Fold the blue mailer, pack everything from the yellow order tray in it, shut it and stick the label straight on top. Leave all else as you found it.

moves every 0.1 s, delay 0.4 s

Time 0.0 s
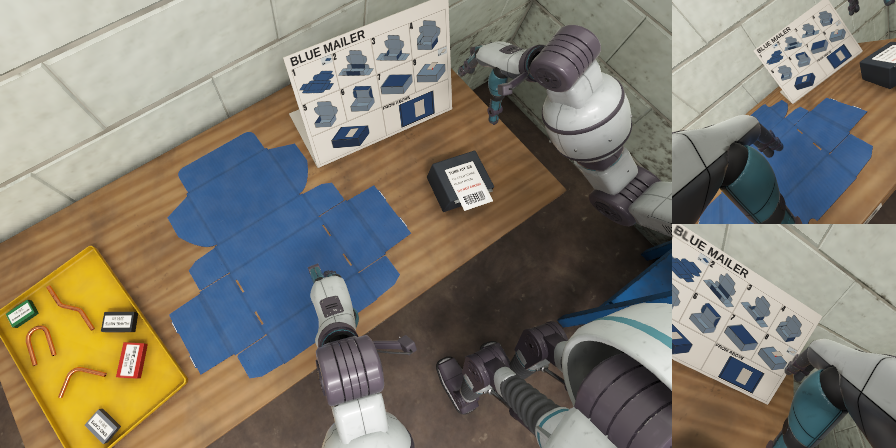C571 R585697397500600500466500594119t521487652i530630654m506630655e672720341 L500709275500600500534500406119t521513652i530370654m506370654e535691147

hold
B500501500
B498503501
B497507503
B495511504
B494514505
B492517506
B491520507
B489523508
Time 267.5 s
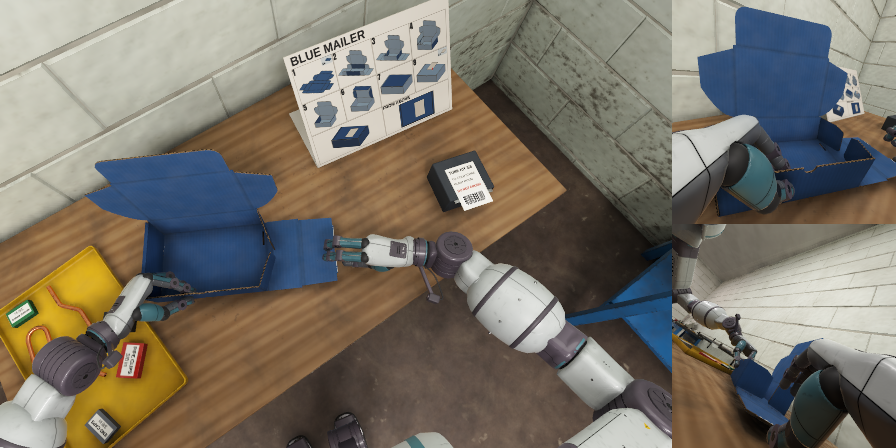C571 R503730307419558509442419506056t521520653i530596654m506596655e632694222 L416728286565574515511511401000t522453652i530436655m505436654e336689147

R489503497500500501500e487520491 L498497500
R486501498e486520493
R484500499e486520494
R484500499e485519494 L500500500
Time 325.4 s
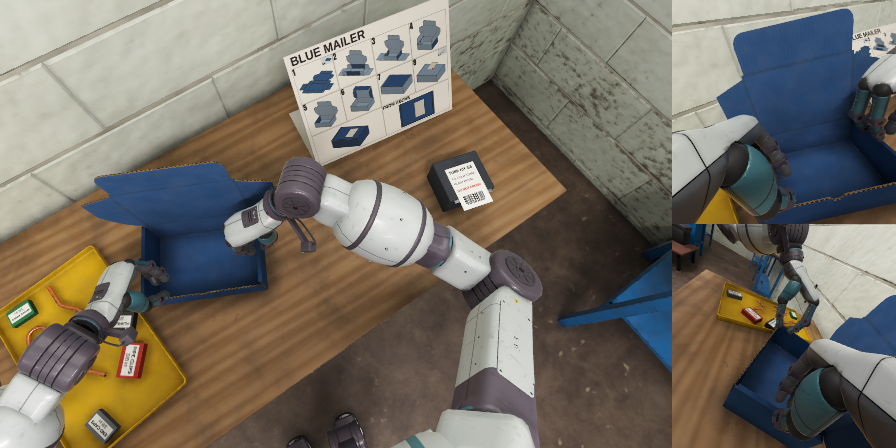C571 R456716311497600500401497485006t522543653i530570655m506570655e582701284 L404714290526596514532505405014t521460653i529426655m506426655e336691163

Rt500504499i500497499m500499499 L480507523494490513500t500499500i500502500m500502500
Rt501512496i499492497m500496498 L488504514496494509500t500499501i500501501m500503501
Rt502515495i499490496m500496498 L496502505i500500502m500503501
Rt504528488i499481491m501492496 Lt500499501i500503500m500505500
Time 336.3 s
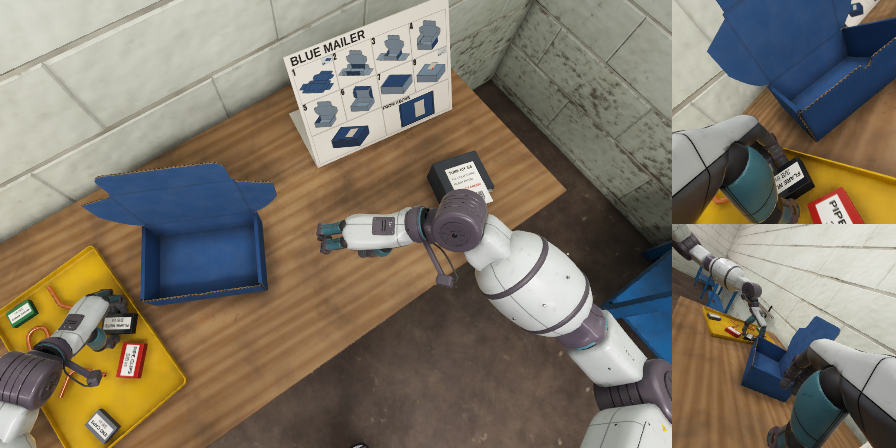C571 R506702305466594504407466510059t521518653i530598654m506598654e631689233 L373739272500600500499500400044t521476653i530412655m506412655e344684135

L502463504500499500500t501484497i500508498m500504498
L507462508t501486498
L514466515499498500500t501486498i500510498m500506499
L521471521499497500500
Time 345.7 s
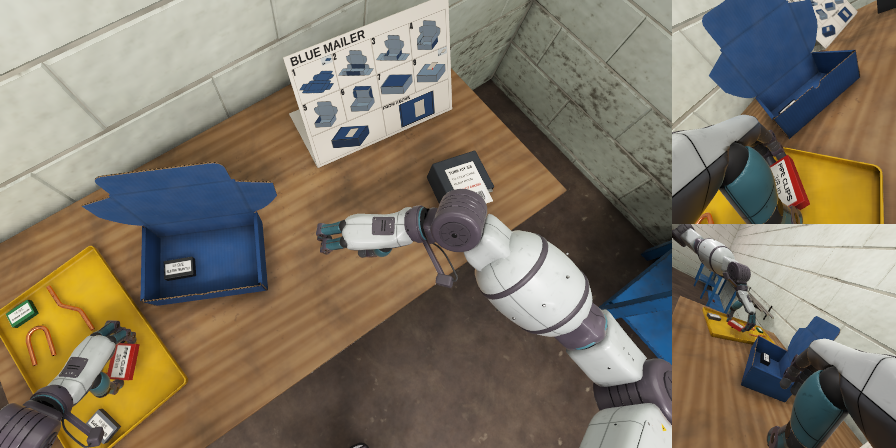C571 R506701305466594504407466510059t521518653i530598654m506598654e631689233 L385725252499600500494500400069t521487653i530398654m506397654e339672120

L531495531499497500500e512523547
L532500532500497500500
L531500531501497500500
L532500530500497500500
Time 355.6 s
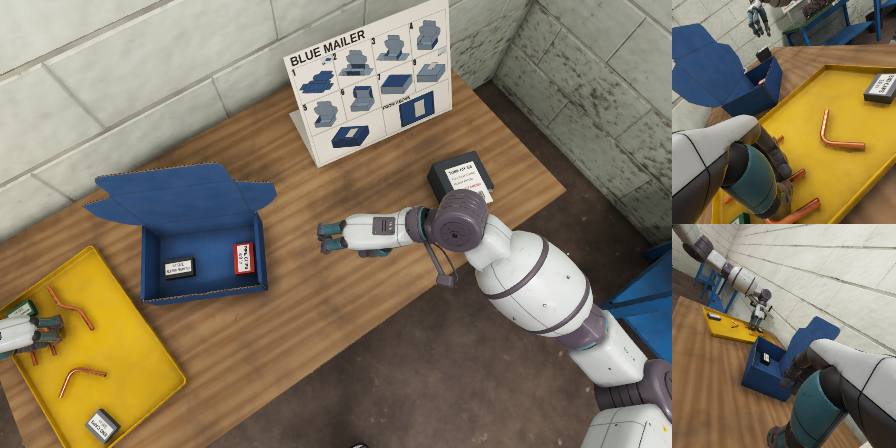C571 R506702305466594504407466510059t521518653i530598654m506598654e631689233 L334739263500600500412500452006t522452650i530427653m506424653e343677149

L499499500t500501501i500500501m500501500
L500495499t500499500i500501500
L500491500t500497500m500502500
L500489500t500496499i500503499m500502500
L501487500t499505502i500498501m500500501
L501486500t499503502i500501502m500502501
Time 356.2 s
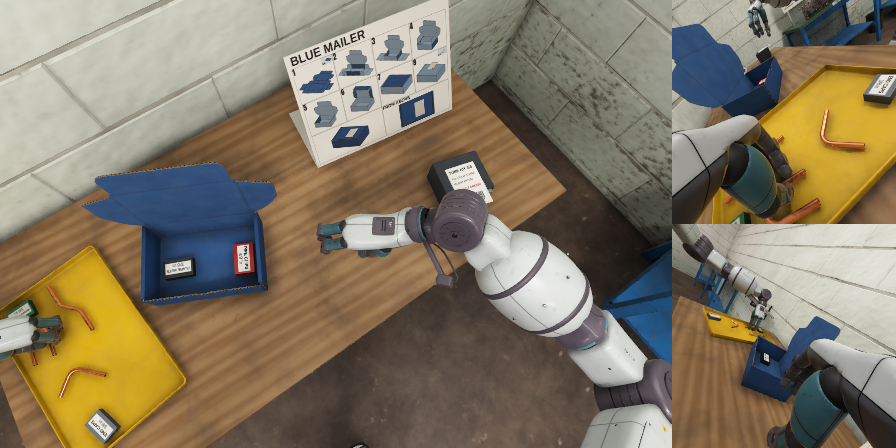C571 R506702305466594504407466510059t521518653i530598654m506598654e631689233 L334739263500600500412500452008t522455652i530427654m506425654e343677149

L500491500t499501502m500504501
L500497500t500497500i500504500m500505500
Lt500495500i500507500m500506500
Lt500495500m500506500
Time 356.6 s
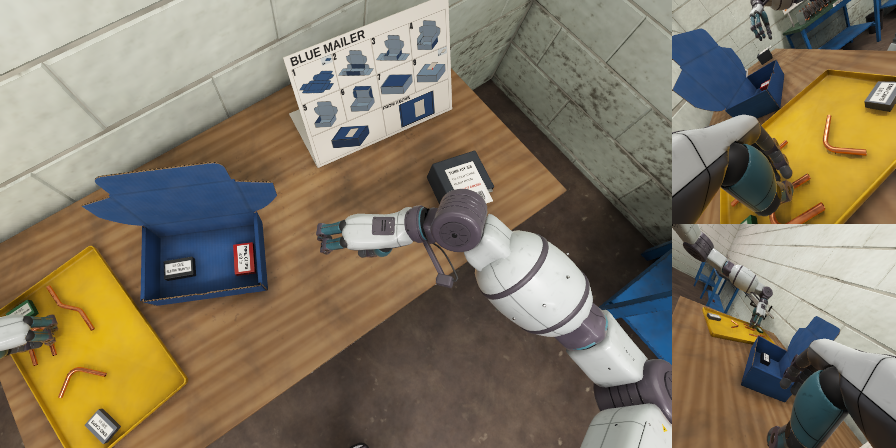C571 R506701305466594504407466510059t521518653i530598654m506598654e631689233 L334733263500600501412500452009t521456653i530427654m506426655e342675148

hold
Lt500505502i500493502m500506496
Lt500520504i499477504m501514481
Lt499546502i496454502m502516458
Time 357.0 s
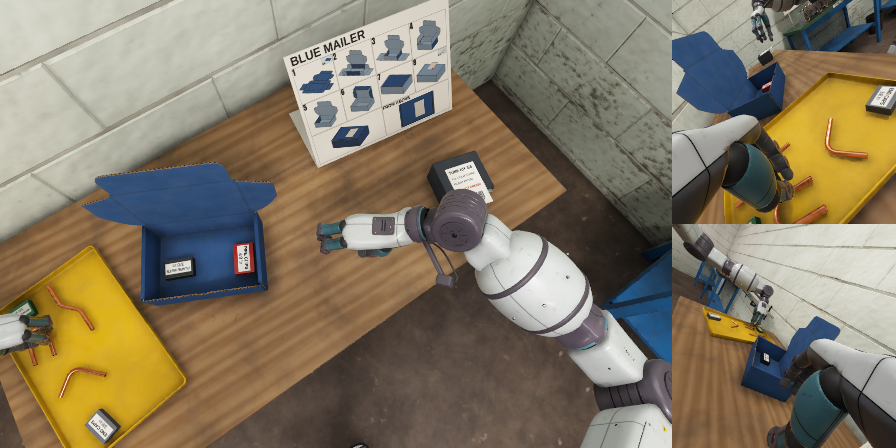C571 R506702305466594504407466510059t521518653i530598654m506598654e631689233 L334732263500600500412500452000t521451653i530433656m506433655e341675148

Lt500550499i494452498m502507448
Lt501535497i494467496m501497460
Lt501525495i496480495
Li497487496m500497494
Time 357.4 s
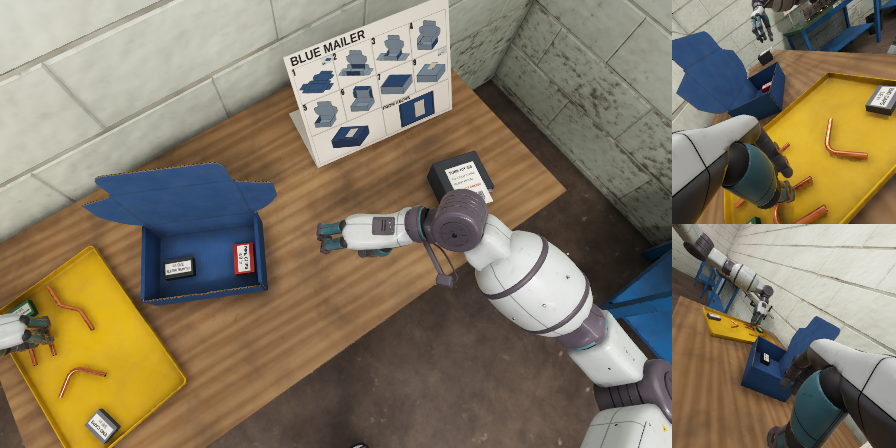C571 R506702305466594504407466510059t521518653i530598654m506598654e631689233 L334732263500600500412500452010t521462656i529419659m507445643e341675148

Lm500499498
Lt500498500i499503500
Lt500492501i500510501
Lt500489501i500510501
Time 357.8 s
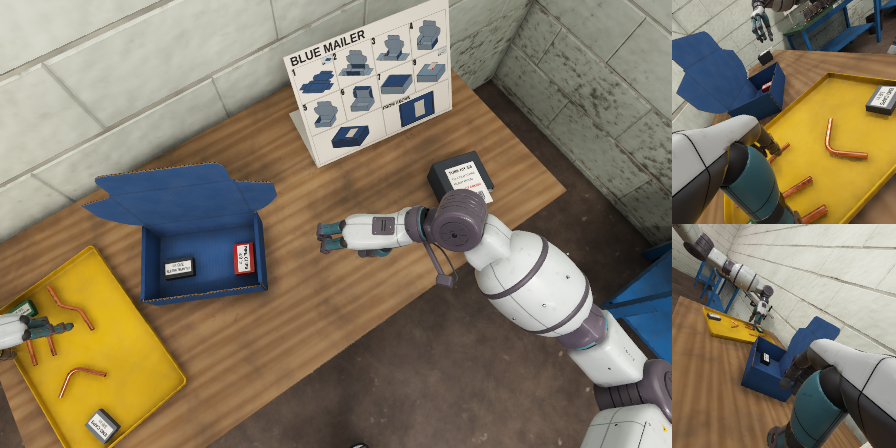C571 R506702305466594504407466510059t521518653i530598654m506598654e631689233 L334732263500600500412500452077t522508653i523377655m508446595e341675148

Lt500489500i500508500
Lt500489500i500508500
Lt500489500i500510500
Lt500489500i500511500
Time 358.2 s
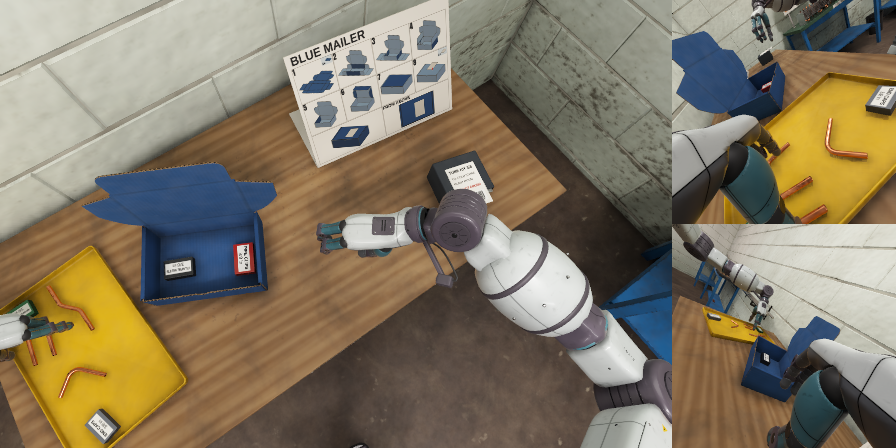C571 R506702305466594504407466510059t521518653i530598654m506598654e631689233 L334732263500600500412500452072t522506653i522381654m508445593e341675148

Lt500490496i500511494
Lt501489489i501511488
Lt502490484i503510484
Lt502492485i503509486
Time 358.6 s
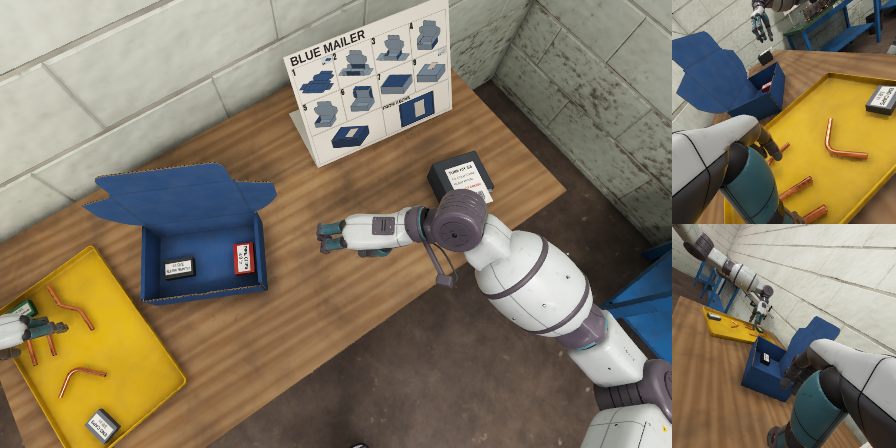C571 R506702305466594504407466510059t521518653i530598654m506598654e631689233 L334732263500600500412500452053t522492653i522392654m508445593e341675148

Lt501493490i502509492
Lt500492495i501509497
Lt500491498i501510500
Lt500492499i501505500
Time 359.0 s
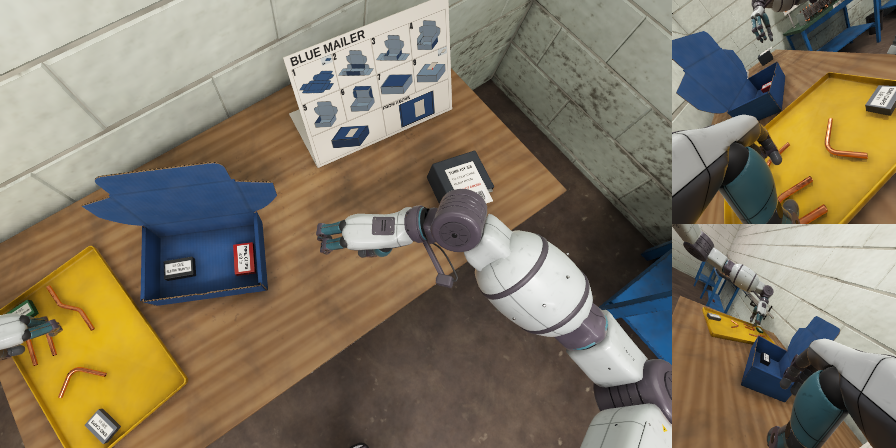C571 R506702305466594504407466510059t521518653i530598654m506598654e631689233 L334732263500600500412500452032t524478638i524407638m508445593e341675148

Lt500494500i501505500
Lt500494500
Lt500503499i500502499m500500499
Lt501498498i501508497m500500497
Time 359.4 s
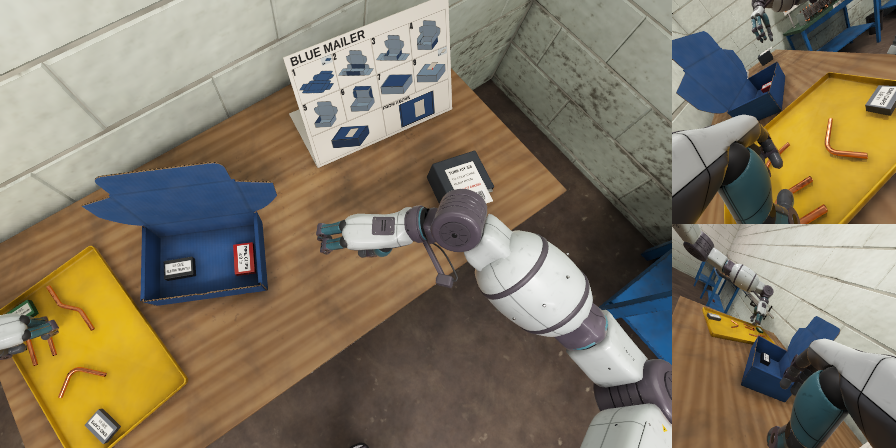C571 R506702305466594504407466510059t521518653i530598654m506598654e631689233 L334732263500600500412500452018t524470634i526417635m508446593e341675148

Lt500501500i500501500m501500500
Lt500497501m500500501
Lt500500501i500498501
Lt501494498i501505498m500500498
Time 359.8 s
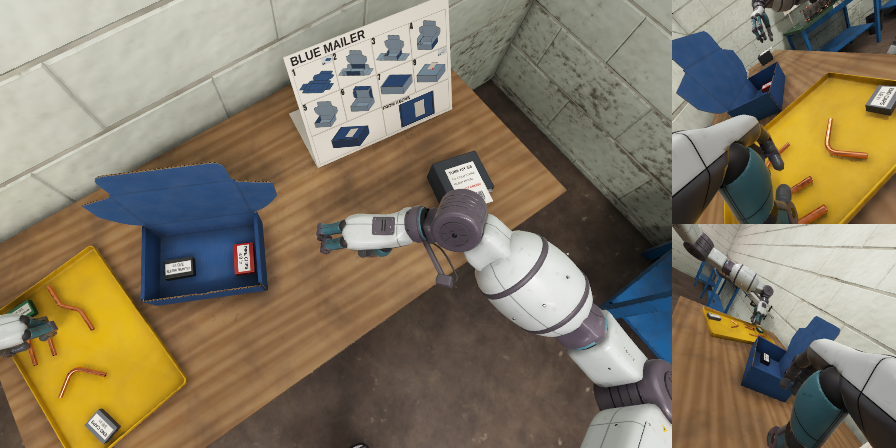C571 R506702305466594504407466510059t521518653i530598654m506598654e631689233 L334732263500600500412500452013t524466633i526421635m508446593e341675148

Lt500499500i500499501m500501500
Lt500499500i500500501m501500500
Li499496501m500500501
hold
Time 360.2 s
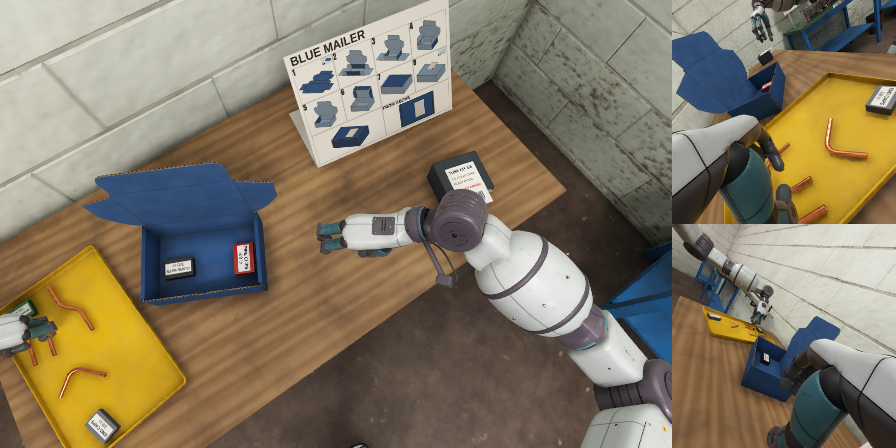C571 R506702305466594504407466510059t521518653i530598654m506598654e631689233 L334732263500600500412500452009t525464633i527423634m508446593e341675148

hold
L498511503
L496522506
L496524506
L497517506
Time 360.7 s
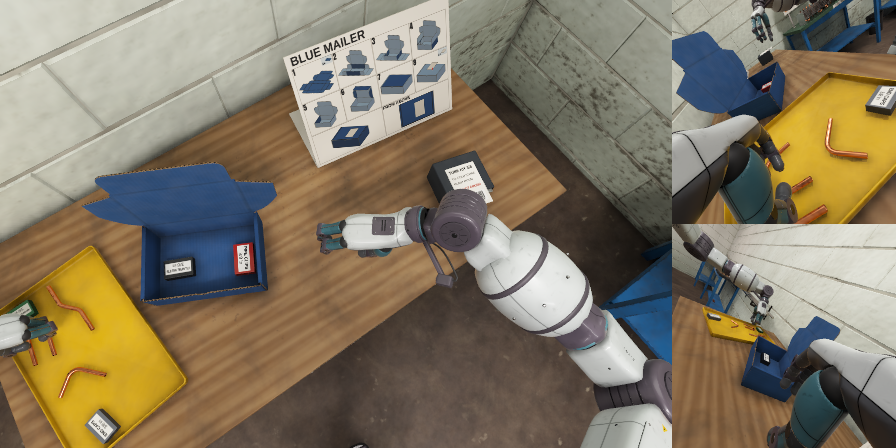C571 R506702305466594504407466510059t521518653i530598654m506598654e631689233 L334732263500600500412500452009t525463633i526421635m509446593e341675148

L498511504
L500508503
L500505502
L499504502
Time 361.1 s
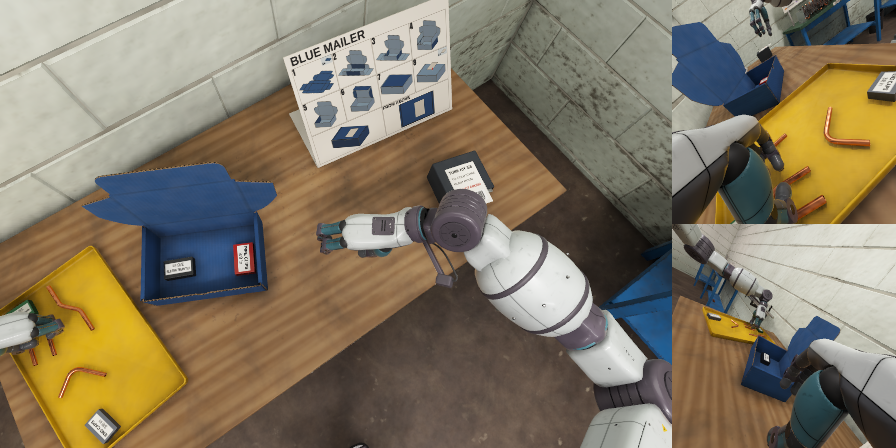C571 R506702305466594504407466510059t521518653i530598654m506598654e631689233 L333740265500600500412500452009t525463633i526421635m509446593e343678151

L499502501
hold
Lt499500500
hold
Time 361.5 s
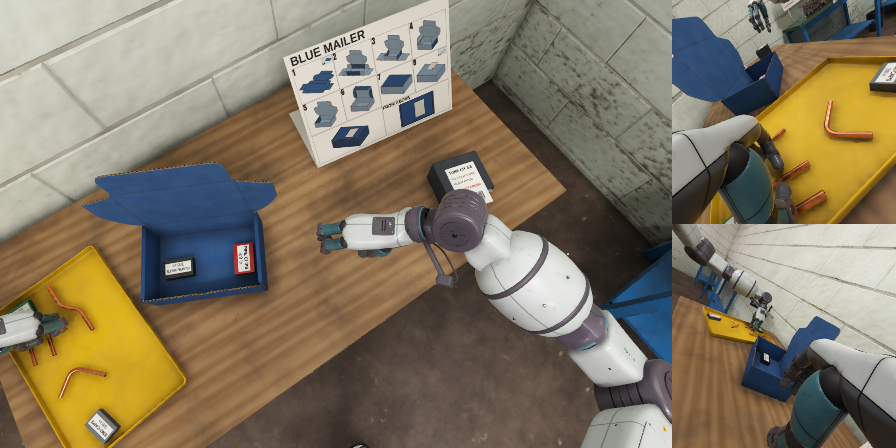C571 R506702305466594504407466510059t521518653i530598654m506598654e631689233 L333743266500600500412500452009t525463633i526421635m509446593e345679154

Lt499497500i500501500
Lt500495500i501504500
hold
Li500504500
Lt500498500i500504500
Lt500498500i500504500
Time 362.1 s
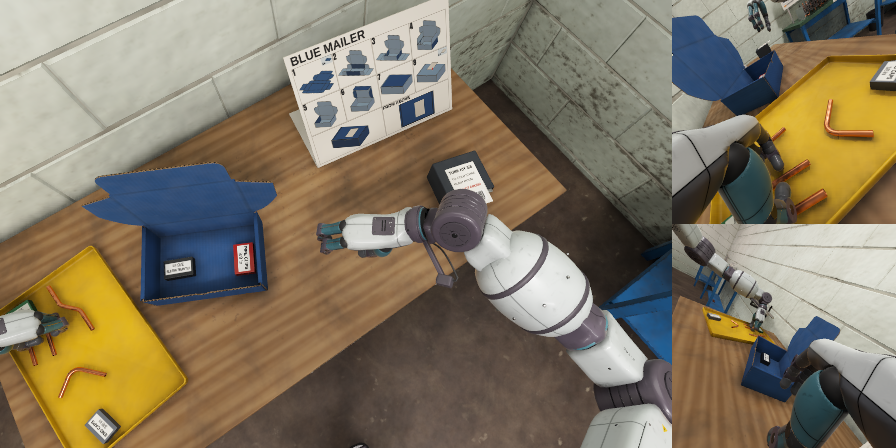C571 R506702305466594504407466510059t521518653i530598654m506598654e631689233 L333743266500600500412500452007t524461633i526421635m509446593e345680154

Lt500497500i500504500
Lt500496500i500499500
Lt500496500
Lt500496500i500498500
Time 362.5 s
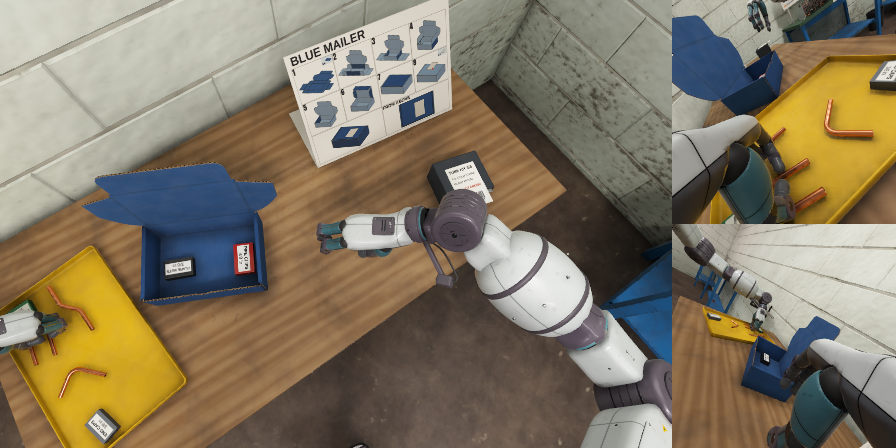C571 R506702305466594504407466510059t521518653i530598654m506598654e631689233 L333743266500600500412500452001t524458633i527427635m509446593e345680154

Lt500496500
Lt500496500
Lt500501500
Lt500500499i500502499m500500499
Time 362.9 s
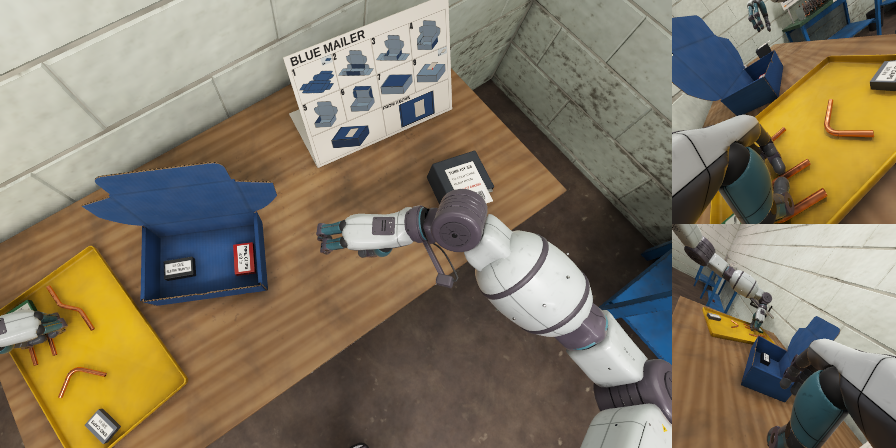C571 R506702305466594504407466510059t521518653i530598654m506598654e631689233 L333743266500600500412500452000t524454633i527427635m509446593e345680154

Lt500499498i500503498m500501496
Lt501498499i501504499
Lm500500496
Li500502499m500500498
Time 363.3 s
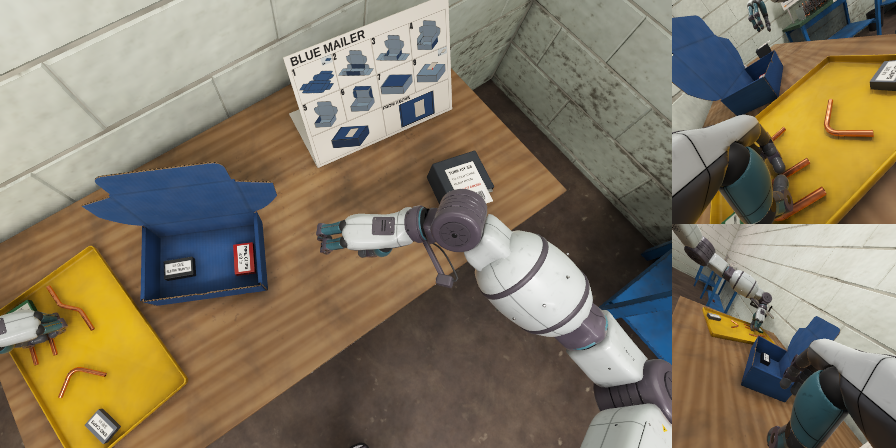C571 R506702305466594504407466510059t521518653i530598654m506598654e631689233 L333743266500600500412500452000t524452633i527427635m509446592e345680154

Lt500499499i500500499m500500501
Lt499500500i500499500m500500502
Lt500501500i500499500m500500502
Lt500502500i500498500
Li499498500
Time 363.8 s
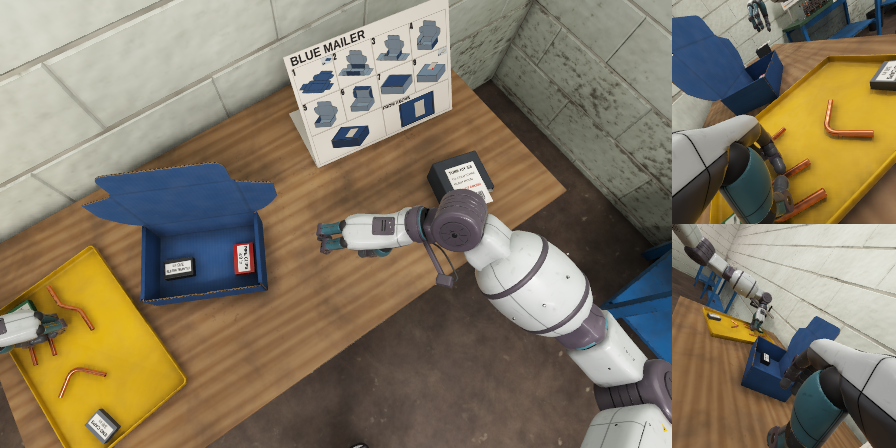C571 R506702305466594504407466510059t521518653i530598654m506598654e631689233 L333743266500600500412500452000t524452633i527428635m509446588e345680154

Lt500504500i499496500
Lt500505500
Lt500505500i500498500
hold
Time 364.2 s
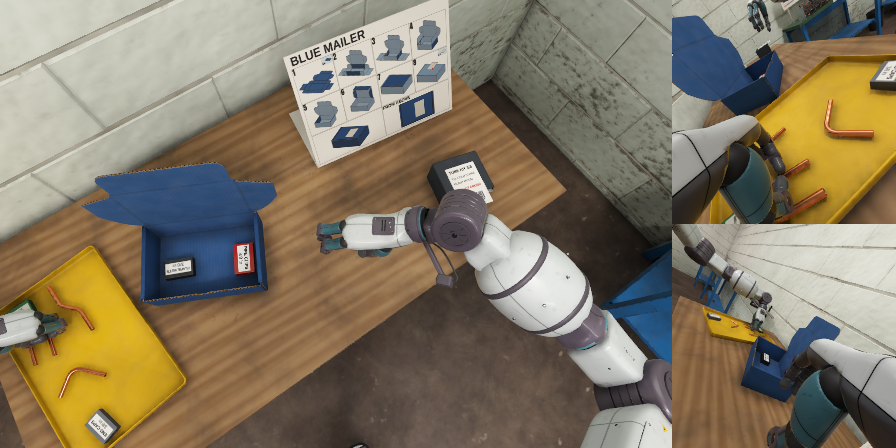C571 R506702305466594504407466510059t521518653i530598654m506598654e631689233 L333744266500600500412500452000t524453633i527426635m509446590e345680154

hold
hold
hold
hold
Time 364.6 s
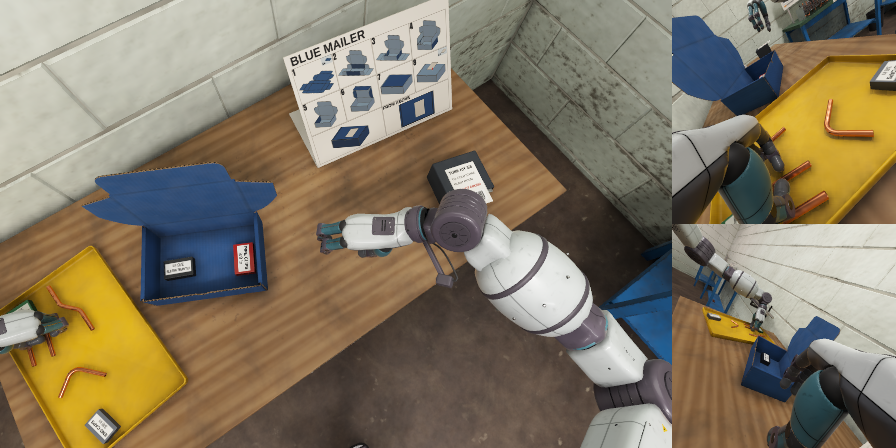C571 R506702305466594504407466510059t521518653i530598654m506598654e631689233 L333744266500600500412500452004t524458633i527423635m509446590e345680154

L501501501
L501502501t500499500
L500503501
L500503500
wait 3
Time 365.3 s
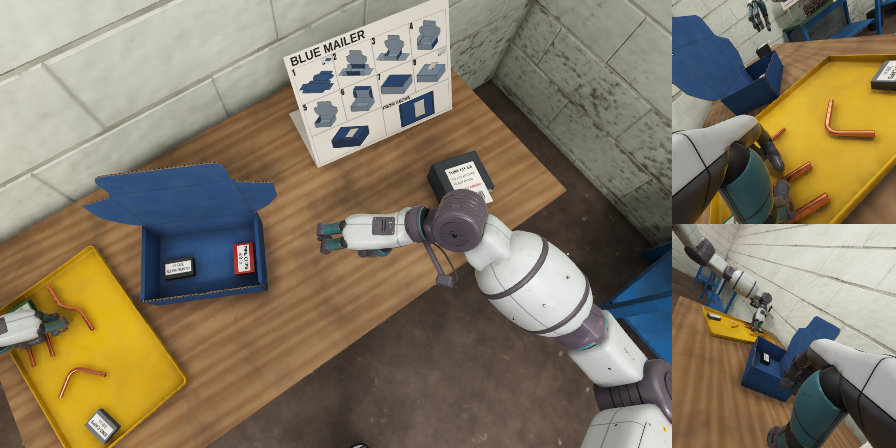C571 R506701305466594504407466510059t521518653i530598654m506598654e631689233 L333744266500600500412500452004t524459633i527423635m509446590e345680154

Lt500501501i500503501m500499503
L500502500i500504501
Li500504500
Li500505500
Li500505500
Li500505500
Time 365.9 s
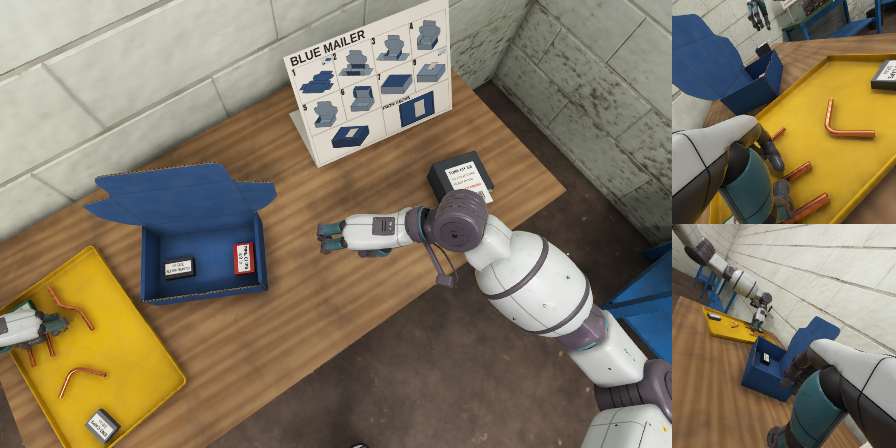C571 R506702305466594504407466510059t521518653i530598654m506598654e631689233 L333744266499600500412499452003t524459633i527424635m509446591e345680154

Li501505500
Lt500499499i500501499
Lt501496498i501502498m500500497
Li500501498m500501496
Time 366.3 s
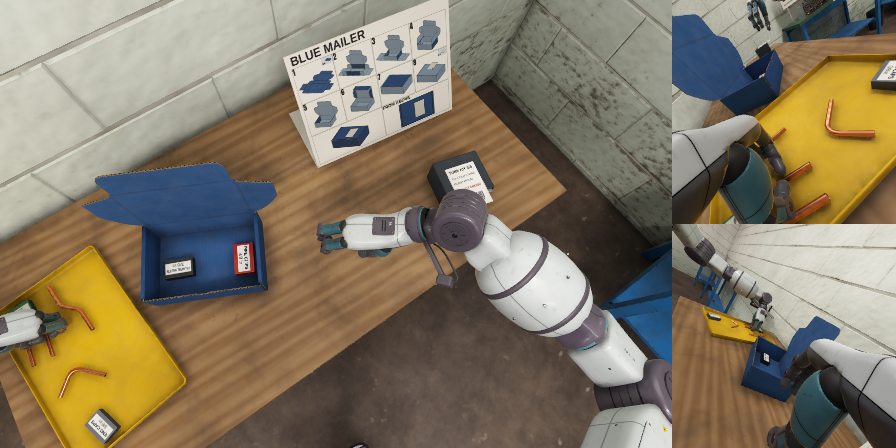C571 R506702305466594504407466510059t521518653i530598654m506598654e631689233 L333744266499600500412500452001t524459633i527429636m509445593e345680154

Lt500496499i500502499
Lm500500496
Lm500500496
L501499500m500500496
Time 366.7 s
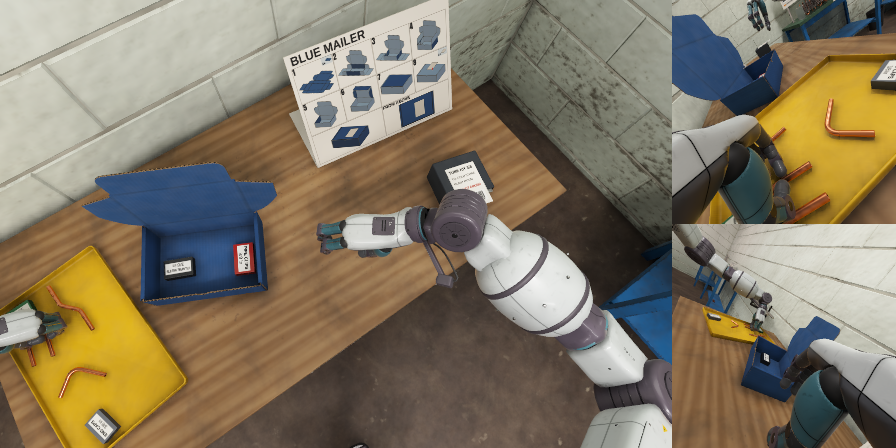C571 R506702305466594504407466510059t521518653i530598654m506598654e631689233 L333744266500600500412500452000t524458632i528433634m509445591e345680154

L501496500t501497499m500500496
L500493500t501496499i501503499m500500496
L499490500
L499490500m500499498e496493499
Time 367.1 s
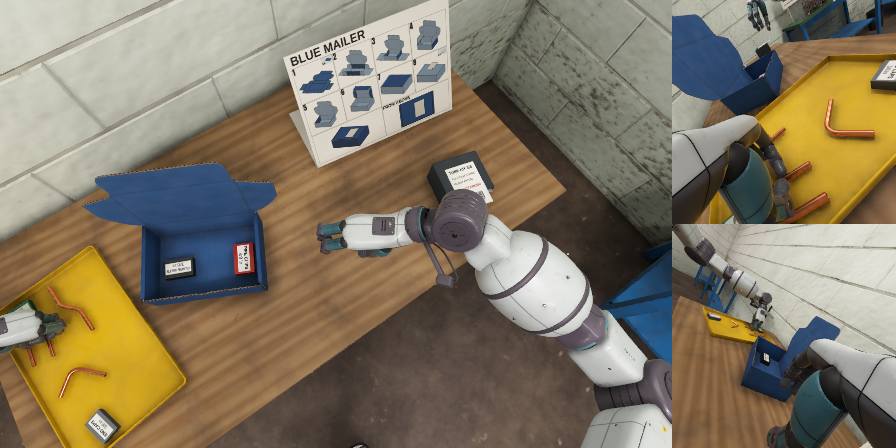C571 R506702305466594504407466510059t521518653i530598654m506598654e631689233 L333744266500600500412500452000t524457633i528433635m509446587e345680154

L500490500
L500490500
L501490500
hold
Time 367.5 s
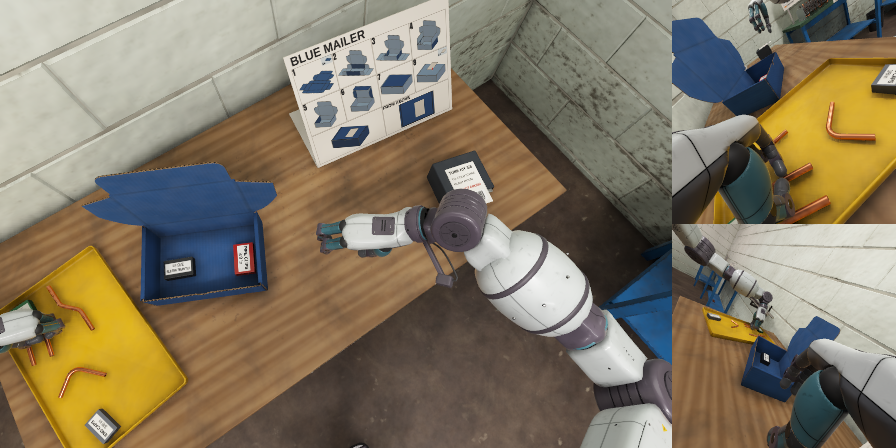C571 R506702305466594504407466510059t521518653i530598654m506598654e631689233 L333741266500600500412500452000t524456633i528433635m509446582e344679154

hold
hold
L501492501
L504484502
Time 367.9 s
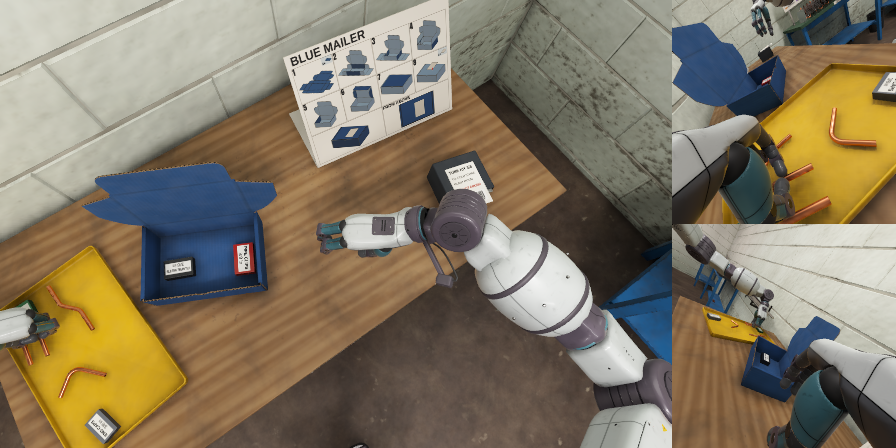C571 R506701305466594504407466510059t521518653i530598654m506598654e631689233 L333737266500600500412500452000t524456633i528433635m509445581e343677153

L512483505500497500500
L521487509500494500500
L526488512500492500500
L528487515500491500500
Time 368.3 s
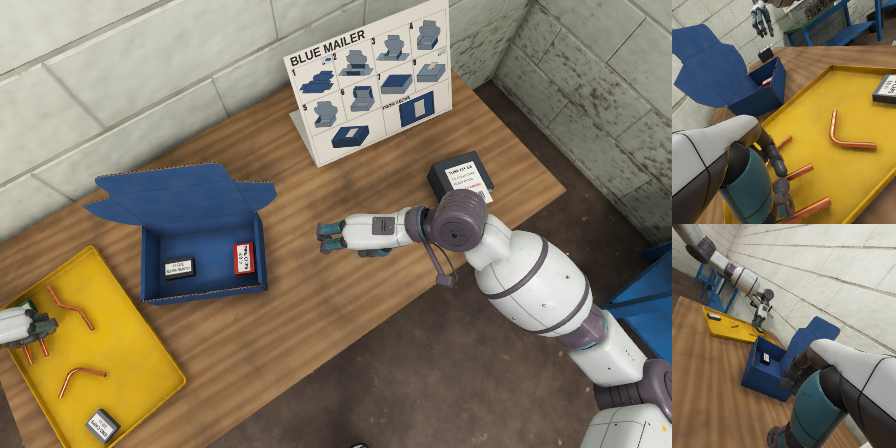C571 R506702305466594504407466510059t521518653i530598654m506598654e631689233 L333735266500600500412500452000t524456633i528433635m509445581e343676153

L530487515500490499500
L532487514500490499500e499499498
L531488514501491500500
L530489514501491500500
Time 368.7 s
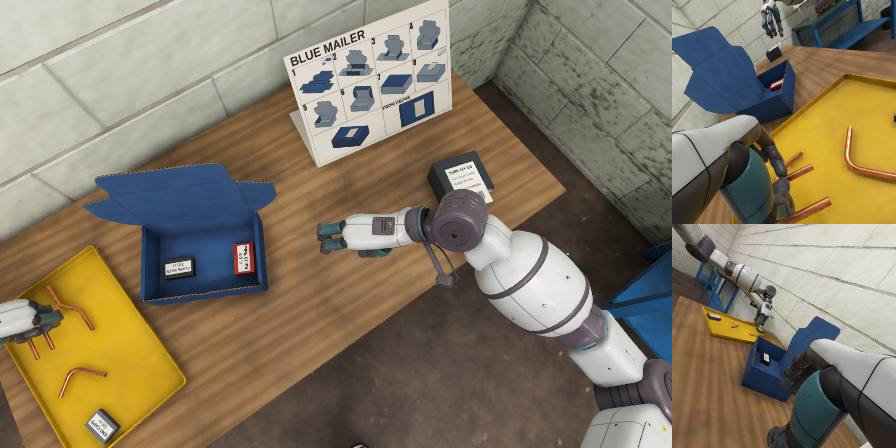C571 R506702305466594504407466510059t521518653i530598654m506598654e631689233 L342728271500600500417500444000t524456633i528434635m509445581e342676152

L531490514500491499500
L531491514500490500500
L531494514501490500500
L532497514501489500500
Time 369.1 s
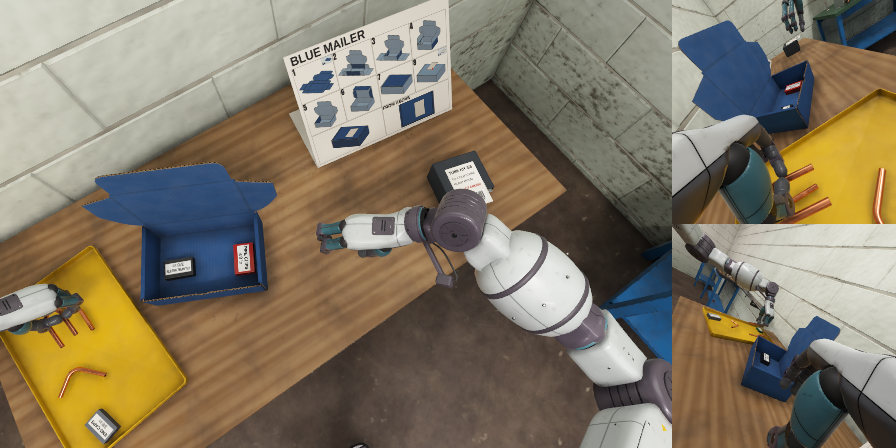C571 R506702305466594504407466510059t521518653i530598654m506598654e631689233 L354723276500600500425500434000t524456633i528434634m509445581e342676151

L533498514501489500500e503504507
L533498515501489500500
L533500515500489500500
L533501515500489500500
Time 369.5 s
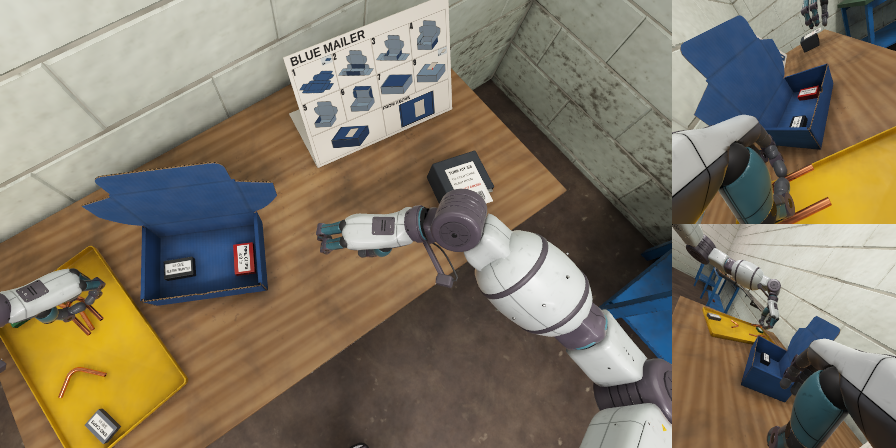C571 R506702305466594504407466510059t521518653i530598654m506598654e631689233 L369720283500600500437500422000t524456633i528434634m509445581e344678155

L533500515501490500500
L532499514501489500500
L532499514501489500500
L533500514500489500500
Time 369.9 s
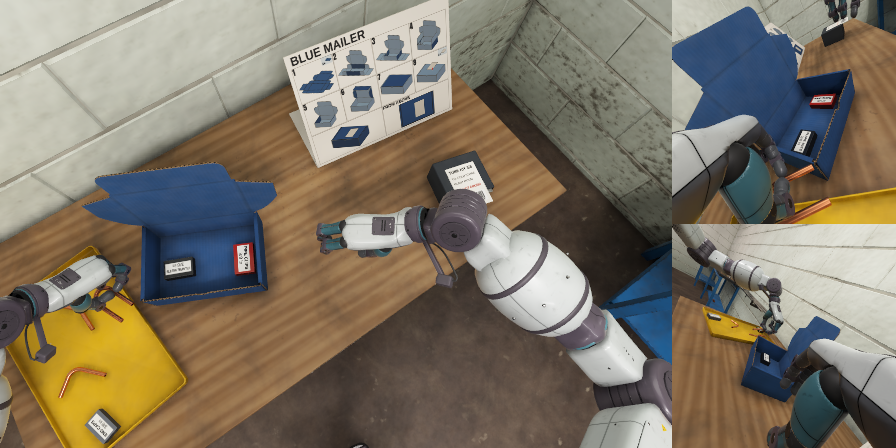C571 R506702305466594504407466510059t521518653i530598654m506598654e631689233 L382719289500600500449499414000t524456633i528434634m509445581e345679158

L533500514500489500500
L533500515501489500500e514508521
L533500515501489500500
L531501515500490501500
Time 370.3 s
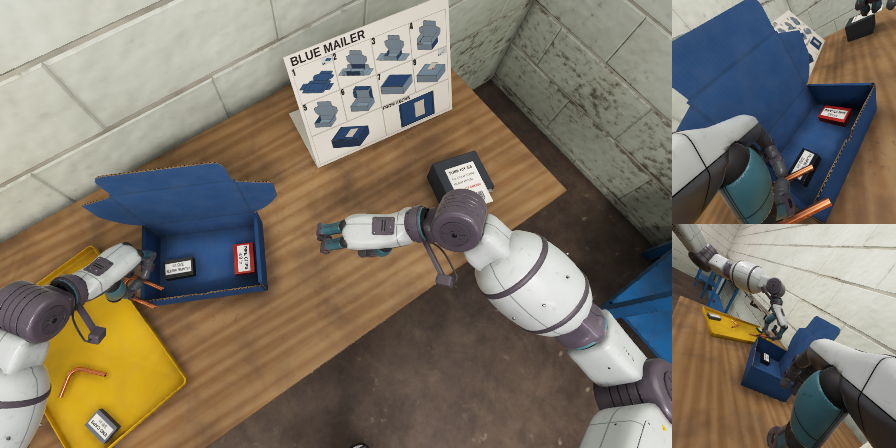C571 R506702305466594504407466510059t521518653i530598654m506598654e631689233 L396719295500600500464500407000t524456633i528434634m509445581e350684165

L529506514500493501500
L526510514501495500500
L522517510
L518522507
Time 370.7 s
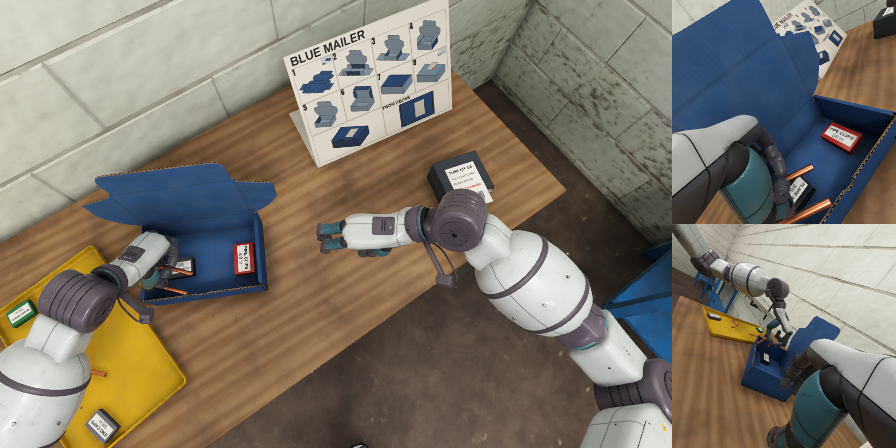C571 R506701305466594504407466510059t521518653i530598654m506598654e631689233 L410719301501600500480500402000t524456633i528434635m509445581e356688175

L510525503
L503526501
L499527500e502507495
L499527499500500500500
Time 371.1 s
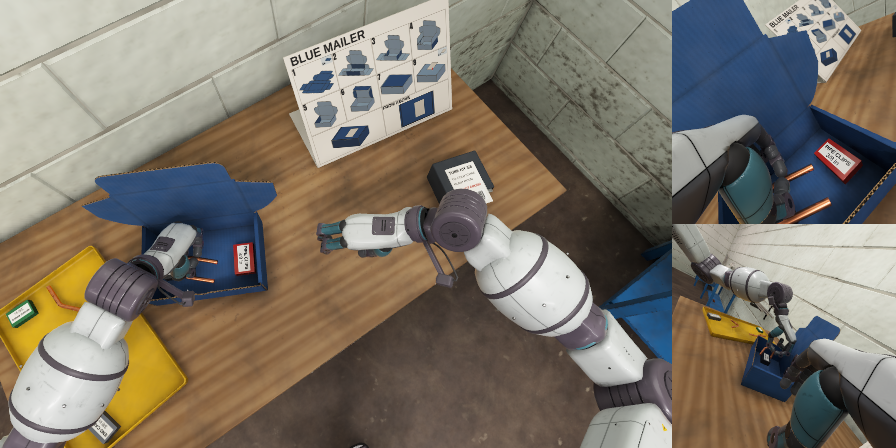C571 R506702305466594504407466510059t521518653i530598654m506598654e631689233 L422724307500600500488500401000t524456633i528434635m509445581e364693182

L499522499
L500515500
L500511501
L500510500
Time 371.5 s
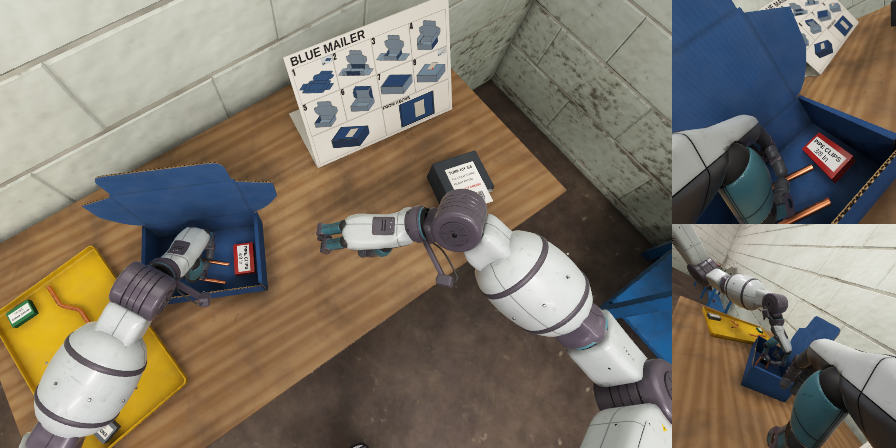C571 R506702305466594504407466510059t521518653i530598654m506598654e631689233 L424736308500600500488500401000t524456633i528434635m509445581e367698181

L500506500
hold
hold
hold
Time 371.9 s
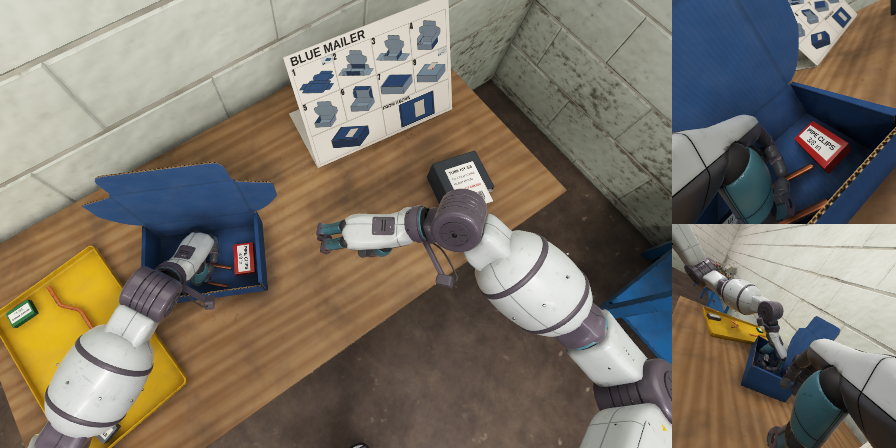C571 R506701305466594504407466510059t521518653i530598654m506598654e631689233 L424742308500600500488500401000t524456633i528434635m509445581e368700180

Lt500499500i500501500
Lt500501500i500499500
hold
Lt500502500i500498500
Lt500502500
Lt500504500i499495500m500500502
Lt500506500i499491500m500501506
Lt500507501i498491500m500500507
Lt500506501m500500507
Lm500500506
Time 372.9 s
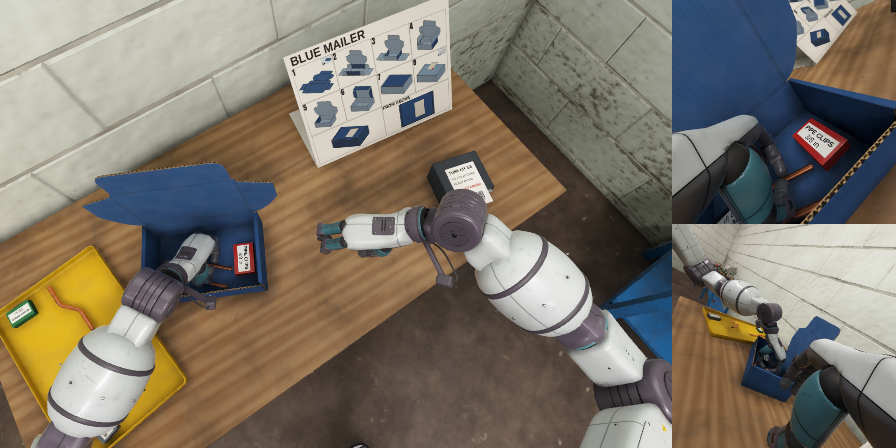C571 R506702305466594504407466510059t521518653i530598654m506598654e631689233 L424744308500600500488500401000t524458633i528432635m509445581e368700180

Lt500503500
L500497500m500500503
L500487500t500501500
L500474500t500498500
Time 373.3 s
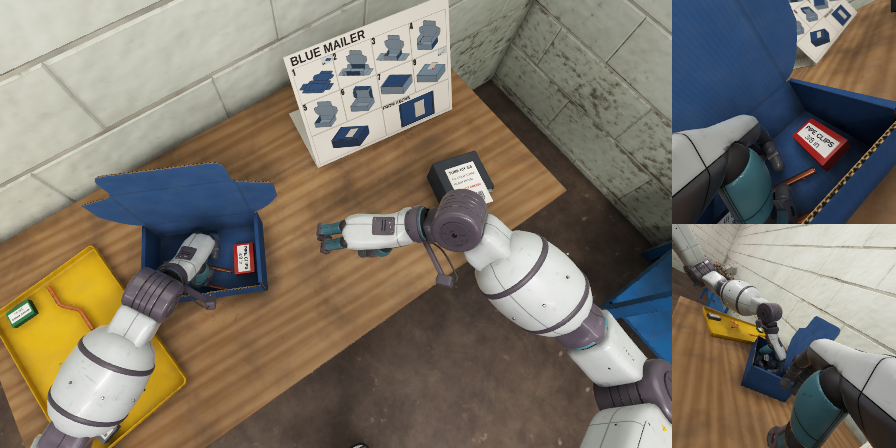C571 R506702305466594504407466510059t521518653i530598654m506598654e631689233 L424744308500600500488500401011t524465634i526422635m509445590e368700180

L500464500t500496500
L499460499t500496500
L494461495t500497500
L487467488e484483495
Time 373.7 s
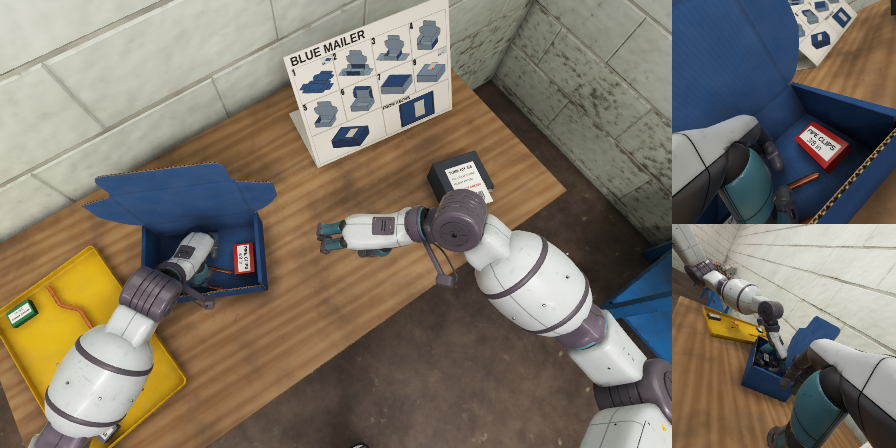C571 R506702305466594504407466510059t521518653i530598654m506598654e631689233 L424738308500600500488500401012t524466634i526422635m509446593e367699181

L478478480500501500500
L471491473
L468499470499502500500
L467500470499502500500
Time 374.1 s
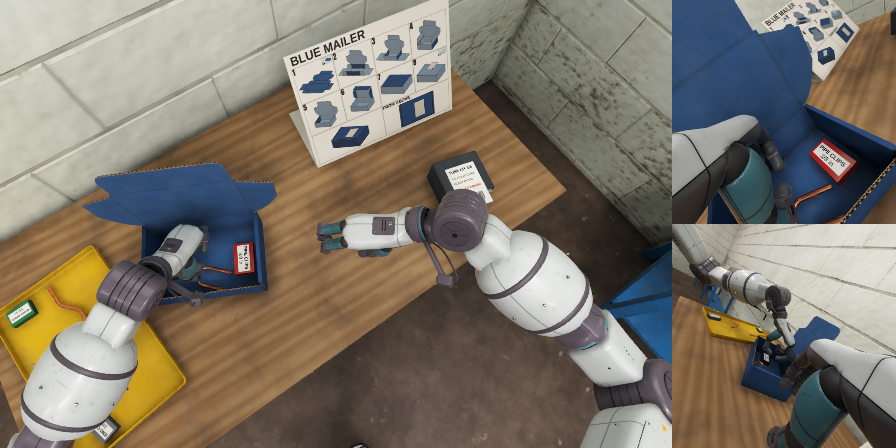C571 R506702305466594504407466510059t521518653i530598654m506598654e631689233 L422724306500600501488501401008t524462634i526422635m509446593e365695182

L467501469499502500500
L467502469
L467502470500502499500e481484461
L467502471500502499500
